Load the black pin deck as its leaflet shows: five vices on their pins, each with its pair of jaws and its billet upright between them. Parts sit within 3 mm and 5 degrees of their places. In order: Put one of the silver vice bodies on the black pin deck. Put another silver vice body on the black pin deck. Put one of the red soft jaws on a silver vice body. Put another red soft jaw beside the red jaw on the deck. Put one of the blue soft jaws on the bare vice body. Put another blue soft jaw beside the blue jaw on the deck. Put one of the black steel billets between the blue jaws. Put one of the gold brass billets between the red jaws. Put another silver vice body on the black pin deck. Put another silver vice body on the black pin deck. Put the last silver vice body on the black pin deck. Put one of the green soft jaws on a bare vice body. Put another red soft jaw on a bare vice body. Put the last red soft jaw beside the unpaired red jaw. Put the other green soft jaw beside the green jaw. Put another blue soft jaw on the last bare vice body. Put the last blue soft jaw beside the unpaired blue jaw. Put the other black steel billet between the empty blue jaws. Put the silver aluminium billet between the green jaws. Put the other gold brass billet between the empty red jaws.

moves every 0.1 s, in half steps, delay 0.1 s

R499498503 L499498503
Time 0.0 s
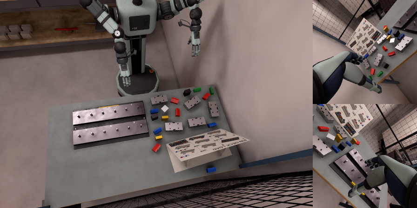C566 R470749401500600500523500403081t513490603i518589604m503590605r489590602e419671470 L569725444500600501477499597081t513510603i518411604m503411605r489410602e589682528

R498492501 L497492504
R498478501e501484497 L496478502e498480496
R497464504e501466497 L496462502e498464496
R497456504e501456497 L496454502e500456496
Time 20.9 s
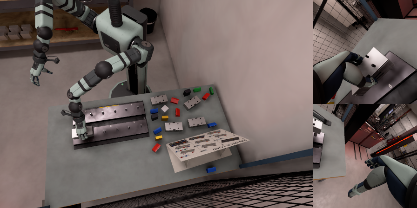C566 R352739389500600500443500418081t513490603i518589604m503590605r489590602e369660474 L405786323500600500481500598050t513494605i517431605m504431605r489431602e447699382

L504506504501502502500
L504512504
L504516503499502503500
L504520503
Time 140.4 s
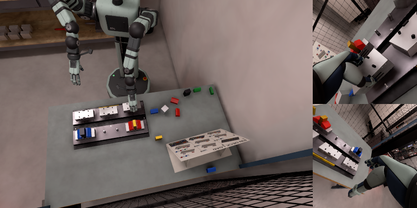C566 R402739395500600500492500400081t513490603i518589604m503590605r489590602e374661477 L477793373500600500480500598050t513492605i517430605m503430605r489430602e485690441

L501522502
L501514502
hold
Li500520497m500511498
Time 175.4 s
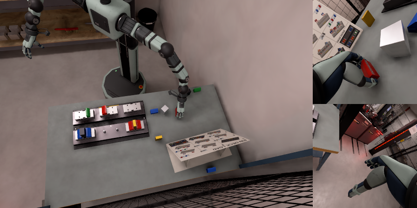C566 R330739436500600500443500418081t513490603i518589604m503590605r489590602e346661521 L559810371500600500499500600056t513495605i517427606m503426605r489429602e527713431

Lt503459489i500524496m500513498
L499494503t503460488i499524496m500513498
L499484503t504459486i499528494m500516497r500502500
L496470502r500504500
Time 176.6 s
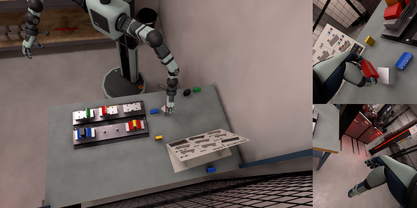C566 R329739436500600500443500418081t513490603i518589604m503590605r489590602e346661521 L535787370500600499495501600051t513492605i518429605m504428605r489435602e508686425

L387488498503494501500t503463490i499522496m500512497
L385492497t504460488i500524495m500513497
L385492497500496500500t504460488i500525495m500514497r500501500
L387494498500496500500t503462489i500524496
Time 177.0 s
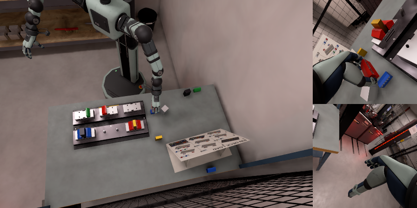C566 R330739436500600500443500418081t513490603i518589604m503590605r489590602e346661521 L511785369500600500491500600050t513491605i517429605m503428605r489435602e494677424

L386492499500494500500t502465491i499522497m500512498
L386494499500494500500t502471494i499518498m500510499
L383492498t501477496i500515499m501509499
L386494499500496500500t501481497i500513499m501508499
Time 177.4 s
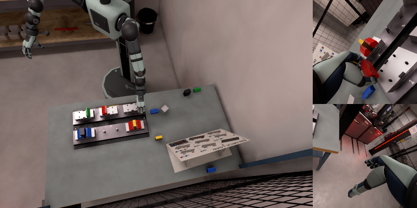C566 R330739436500600500443500418081t513490603i518589604m503590605r489590602e347661521 L487784368500600500487500599050t513491605i517428605m503428605r489435603e477674423

L386492499500494500500t501483498i500512499m501507499
L386492499
L387492498500496500500t501478496i500515498m500509498
L394494497498494501500t502469493i499519497m500511498
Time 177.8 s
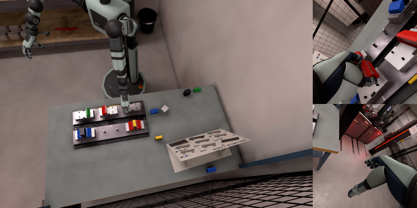C566 R329739436500600500443500418081t513490603i518589604m503590605r489590602e347661521 L463783368500600500485500599051t513492605i518429605m504428605r489435603e458673425

L405498498t503464491i499522497m500512498
L427502501500496500500
L456508502
L480514501t502467492i500521497
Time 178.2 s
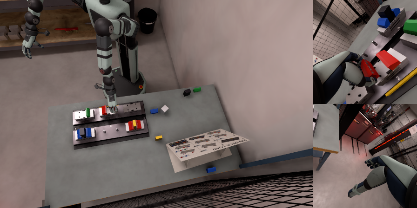C566 R329739436500600500443500418081t513490603i518589604m503590605r489590602e347661521 L445784367500600500481500598050t513491605i517429605m504428605r489435603e445675429

L496510500t502469493i500520497m500511498
Lt501472494i500518498m500510498
Lt501474495i500516498
Lt501476496m500509499
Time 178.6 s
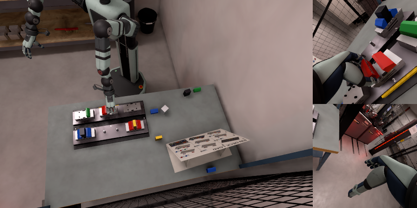C566 R330739436500600500443500418081t513490603i518589604m503590605r489590602e347661521 L443786367500600500481500598050t513491605i517429605m503428605r489435603e443677428

Li500515498
Lt501477496
hold
L503498501t501476496
Lt501474495i499516498
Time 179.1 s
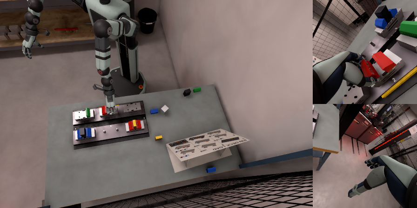C566 R329739436500600500443500418081t513490603i518589604m503590605r489590602e347661521 L443786367500600500481500598050t513491605i518429605m503428605r489435603e443677428

Li499517498m500510498
Lt502473495
hold
hold
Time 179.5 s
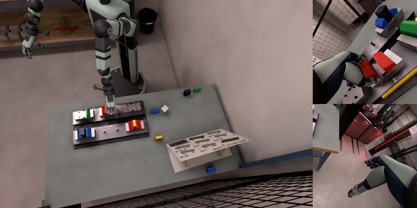C566 R329739436500600500443500418081t513490603i518589604m503590605r489590602e347661521 L443786367500600500481500598050t513491605i517429605m503428605r489435603e443677428

hold
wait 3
L501500502
L501506502499502498500
L501510502499504498500
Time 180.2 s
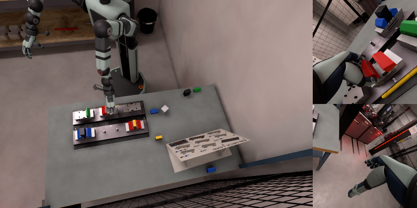C566 R329739436500600500443500418081t513490603i518589604m503590605r489590602e347661521 L443786366500600500481500598050t513491605i517429605m503428605r489436603e443677428

L501512502499504498500
L501512502t500474495
L501514502
L501512502
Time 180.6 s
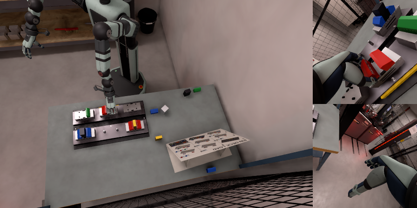C566 R329739436500600500443500418081t513490603i518589604m503590605r489590602e347661521 L444789366502600500483501599050t513491605i517429605m503428605r489436603e442680427

L501510502
hold
hold
L502500504
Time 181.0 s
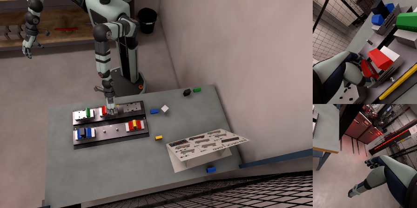C566 R329739436500600500443500418081t513490603i518589604m503590605r489590602e347661521 L443791366502600500483501599050t513491605i517429605m503428605r489436603e441681426

hold
Lt501480497i500513499m501507499
Lt500493500i500504500m500503500
Lt500501500i500499500m500499500
L501498502r500499500
L501496502r500498500
L501488502t500501500i500499500m500499500
L502478504t500503500i500497500m500497500r500496500
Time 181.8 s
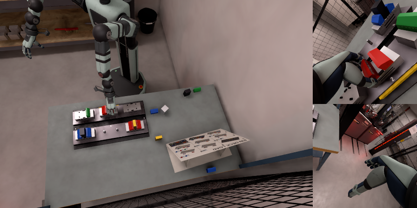C566 R329739436500600500443500418081t513490603i518589604m503590605r489590602e347661521 L444791366502600500483500599055t513494605i517427605m503426605r489434602e442681426

L510462506500498500500t500508500i500493500m500494500r500492500
L523452511500492500500t500509500i500491500m500491500r500486500
L552464519500484500500i500494500m500494500r500488500
L579484528500476500500t500502500i500499500m500498500
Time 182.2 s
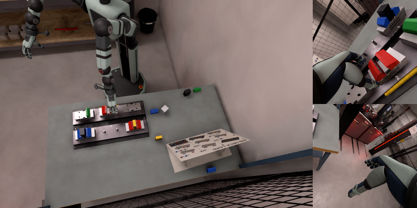C566 R329739436500600500443500418081t513490603i518589604m503590605r489590602e347661521 L447783368502600500480501598070t513501605i517419605m503419606r489424603e444676429

L596498533500472500500
L605504535500470500500
L607504536500468500500
L605506537500468500500
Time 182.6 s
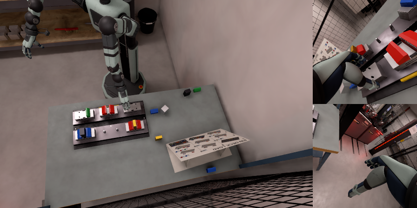C566 R329739436500600500443500418081t513490603i518589604m503590605r489590602e347661521 L467783374502600500460501592071t513502605i517419605m503419606r489419603e450672429

L604506538500468500500
L605504537500468500500
L605504537500468500500
L605506537500470500500
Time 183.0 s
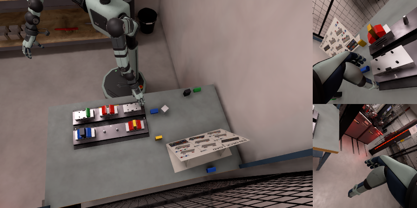C566 R329739436500600500443500418081t513490603i518589604m503590605r489590602e347661521 L489784382501600500440501580071t513502605i517419605m503419606r489419603e460671426

L604506538500470500500
L605504537500468500500
L606504539500468500500
L604504538500468500500
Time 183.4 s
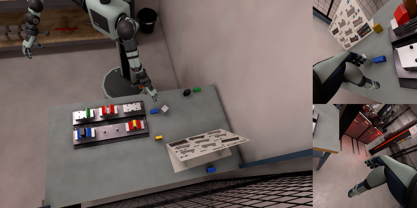C566 R330739436500600500443500418081t513490603i518589604m503590605r489590602e346661521 L511785389501600501423500564071t513502605i517419605m503419606r489419603e472672424

L604506538500468500500
L604506538500468500500
L604504538500470500500
L604504538500470500500
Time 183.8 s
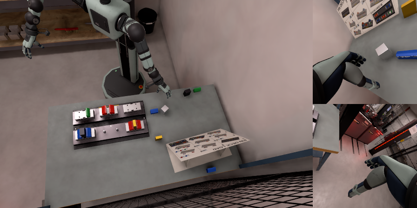C566 R330739436500600500443500418081t513490603i518589604m503590605r489590602e346661521 L533787397500600501410500544071t513502605i517419605m503419606r489419603e485675423

L605504540500468500500
L602504539498468501500
L604504538500468500500
L604504538500470500500
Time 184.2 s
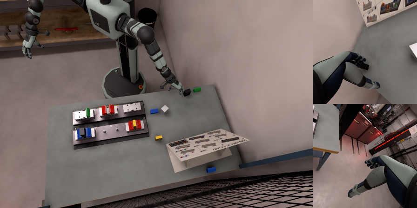C566 R330739436500600500443500418081t513490603i518589604m503590605r489590602e346661521 L555788404499600500403499523071t513502605i517419605m503419606r489419603e497679424

L603504536499470498500
L604504538499468498500
L605506540500468500500
L602510539500470500500
